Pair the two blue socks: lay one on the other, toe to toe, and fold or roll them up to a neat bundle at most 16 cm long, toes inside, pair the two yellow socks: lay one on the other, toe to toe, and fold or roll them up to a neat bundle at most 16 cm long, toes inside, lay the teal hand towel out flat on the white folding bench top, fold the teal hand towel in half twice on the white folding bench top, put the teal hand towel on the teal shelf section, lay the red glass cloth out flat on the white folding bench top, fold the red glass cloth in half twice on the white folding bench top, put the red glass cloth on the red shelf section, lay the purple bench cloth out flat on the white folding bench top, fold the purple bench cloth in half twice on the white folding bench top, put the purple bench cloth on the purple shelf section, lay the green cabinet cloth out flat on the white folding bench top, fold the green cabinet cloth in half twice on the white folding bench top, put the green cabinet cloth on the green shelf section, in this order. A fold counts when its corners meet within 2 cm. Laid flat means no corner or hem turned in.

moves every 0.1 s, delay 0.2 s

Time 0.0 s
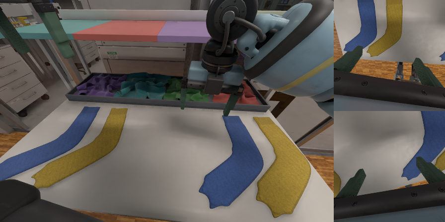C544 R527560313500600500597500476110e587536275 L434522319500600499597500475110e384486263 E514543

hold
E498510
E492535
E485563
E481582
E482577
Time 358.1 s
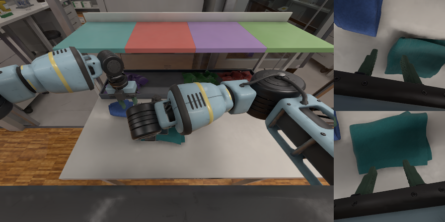C552 R491607310502591542600499497056e565550302 L458608341509599494600491496050e396545292 E500552

R545492496499501501500e547494490
R541497497e544496488 Le501497501
R538498499e539496486
R537502500e538498484
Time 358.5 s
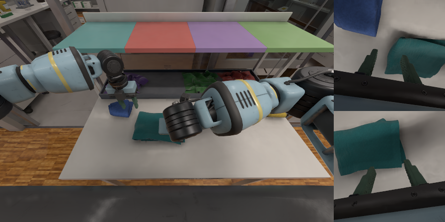C552 R511603308500591542600501497061e586547299 L458608341509599494600491496050e396545292 E500552

R537505500e538500481
R537506500500500500503e538500478
R537507500
R533507500500500499495
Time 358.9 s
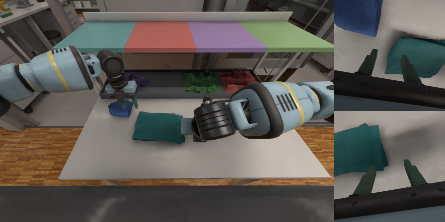C552 R527604308500591542600501497061e603546292 L458608341509599494600491496050e396544292 E500552

R528506500
R520505500
R512504500
R506502500
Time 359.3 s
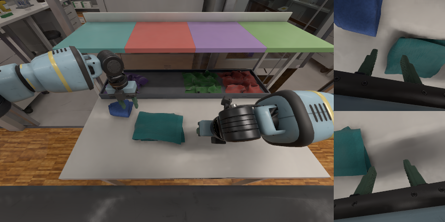C552 R542607308501591542600500497060e618547282 L458608341509599494600491496050e396544292 E500552

hold
hold
hold
hold
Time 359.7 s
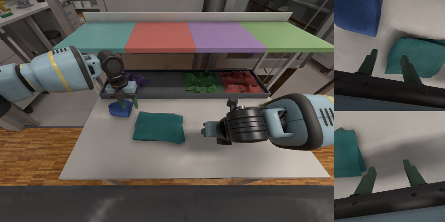C552 R545608308501591542600500497060e621548279 L458608341509599494600491496050e396544292 E500552

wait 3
R494502499498500500504
R487504498496499500508
R478508496492499500500e480501517
R471510494490499500504e473502521
R465512492488499500500e467506524
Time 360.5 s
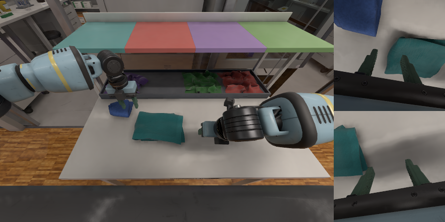C552 R542609307501592539600500498068e618548281 L458608341509599494600491496050e396544292 E500552

R463514492487499500503e465510523
R465513494488499500500e466510518
R467512496490499501500e469509514
R471513497492500501500
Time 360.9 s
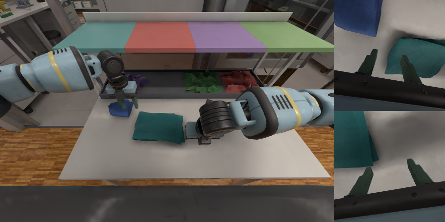C552 R529614304500597523600500499074e605550291 L458608341509599494600491496050e396544292 E500552

R474514498493500500500
R475512500494500500500
R475514501494500501500
R477514501495500501500
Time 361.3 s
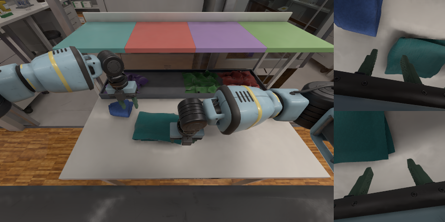C552 R516619303500600510600500499074e592555296 L458608341509599494600491496050e396544292 E500552

R480512502496500500500
R485509501497500500500
R490506501
R495503501
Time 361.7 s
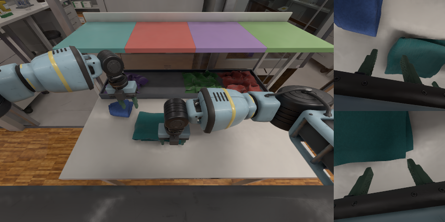C552 R506625304500600502600500499074e582560298 L458608341509599494600491496050e396544292 E500552

hold
hold
R501502500499500500500
R501504501
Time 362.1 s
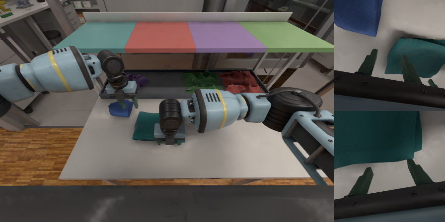C552 R503627304500600501600500499074e579561299 L458608341509599494600491496050e396544292 E500552

R501507501
R502509501500499500500e500501500
R502510502
R502509503
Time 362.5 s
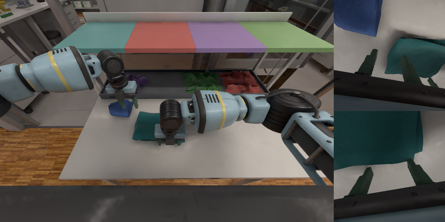C552 R503629304500600500600500499074e579562298 L458608341509599494600491496050e396544292 E500552

R501507501
R501505501
hold
hold
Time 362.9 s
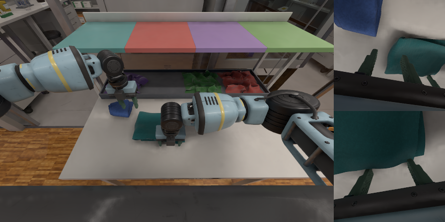C552 R504632305500600500600500500074e580563298 L458608341509599494600491496050e396544292 E500552

R501504500
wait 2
R503504500
R505504500
R508504500
